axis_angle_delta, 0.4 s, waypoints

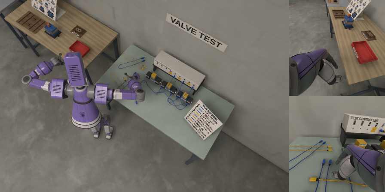R 414 -401 107, 33 28 -90, 62 -79 -2, 14, tips 15 27 125, 16 68 125, 7 43 74, -10 40 66. L 420 300 244, 30 -54 -79, -38 -82 42, 13, tips 15 -27 124, 15 -67 125, 7 -43 74, -10 -40 66. Base. Camera -732 -589 2198, 41 2 -91, 11 -99 2

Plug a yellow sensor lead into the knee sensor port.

right position: 3.4 5.9 -6.2; rotation: -0.05 -0.05 1.00 14.9; gripper: 1.3; thumb: 0.0 0.0 0.0; index: 0.0 0.0 0.0; middle: 0.0 0.0 0.0; ring: 0.0 0.0 0.0
left position: 0.0 0.0 0.0; thumb: 0.0 0.0 0.0; index: 0.0 0.0 0.0; middle: 0.0 -0.1 0.0; ring: 0.0 0.0 0.0
base: 0.0 0.0 0.0
